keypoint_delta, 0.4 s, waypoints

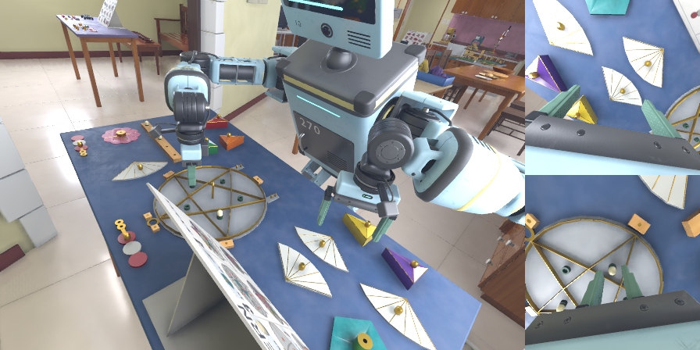R -141 455 585, 0 100 0, -25 0 97, 32. L 242 388 382, 0 100 0, -96 0 27, 110. Base. Camera 495, 8 58 81, 99 -14 0

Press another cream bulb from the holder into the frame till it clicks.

R461467556498499499500499499 L500500500 B500500500
